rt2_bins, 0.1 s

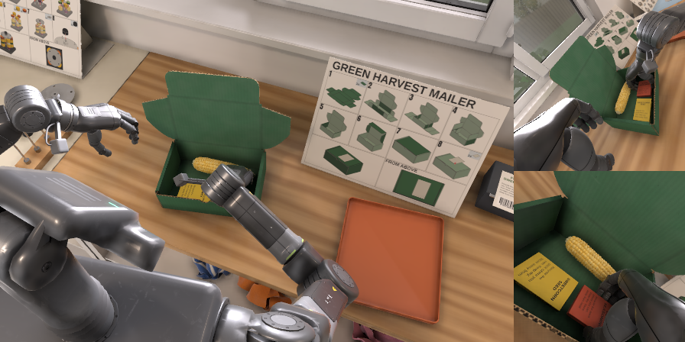R 463 -22 780, -5 0 -100, 100 5 -5, 51, tips 16 11 124, 21 77 125, 3 77 125, -13 77 122, -27 88 110. L 444 228 960, 7 -8 -99, -68 72 -10, 50, tips 15 -14 124, 21 -80 126, 4 -79 125, -13 -80 121, -28 -82 110. Base. Camera -73 -234 1728, 55 14 -83, 21 -98 -3

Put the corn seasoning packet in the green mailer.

0 128 128 126 128 128 128 116 128 127 128 128 129 128 128 129 128 128 129 128 128 128 128 129 114 138 125 125 141 121 128 128 128 128 128 128 128 128 128 128 128 128 128 128 128 128 128 128
